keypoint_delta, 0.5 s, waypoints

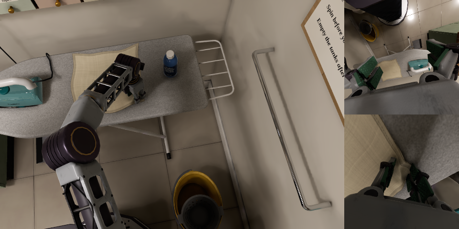R -153 1103 519, 1 100 0, 71 0 -71, 37. L -493 659 181, 0 100 0, -98 0 -18, 112. Camera 2002, 0 93 36, 100 0 0

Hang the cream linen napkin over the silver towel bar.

R495504502515501485483501517 L500500500
